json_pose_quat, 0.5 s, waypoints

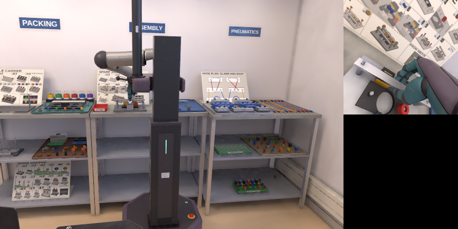R 498 199 72, 0 2 -100, 100 -2 0, 13, tips 15 31 124, 24 59 125, 6 60 125, -10 43 56, -22 42 51. Base. Camera -1489 186 472, 96 -15 -25, -15 -99 3
{"arm": {"position": [0.498, 0.199, 0.072], "rotation": [0.004, -0.714, -0.700, -0.007], "gripper": 0.013, "thumb": [0.015, 0.031, 0.124], "index": [0.024, 0.059, 0.125], "middle": [0.006, 0.060, 0.125], "ring": [-0.010, 0.043, 0.056], "little": [-0.022, 0.042, 0.051]}, "base": [0.000, 0.000, 0.000]}

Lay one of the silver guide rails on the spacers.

{"arm": {"position": [0.498, 0.199, 0.071], "rotation": [0.004, -0.714, -0.700, -0.008], "gripper": 0.021, "thumb": [0.015, 0.026, 0.125], "index": [0.024, 0.063, 0.126], "middle": [0.006, 0.064, 0.126], "ring": [-0.010, 0.042, 0.056]}}
